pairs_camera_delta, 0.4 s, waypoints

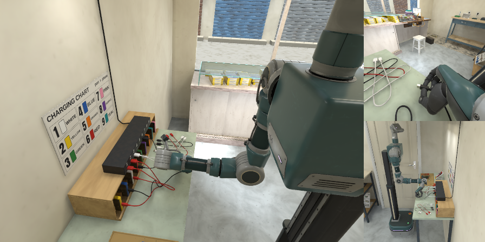R 1 217 977, -14 45 88, 98 -9 20, 0, tips 17 36 106, 19 54 108, 7 44 63, -10 42 57, -22 42 51. Base. Camera 731, 3 -84 -54

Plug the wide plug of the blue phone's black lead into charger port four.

position x=-1 y=-10 z=-7 rotation rx=-0.1 ry=-2.0 rz=+0.3 thumb thumb_x=+2 thumb_y=+15 thumb_z=-8 index index_x=+3 index_y=-13 index_z=-9 middle middle_x=+0 middle_y=+0 middle_z=+0 ring ring_x=-1 ring_y=+1 ring_z=-1 little little_x=+0 little_y=+0 little_z=+0 | base forward=+0 left=+0 turn_left=+0.0
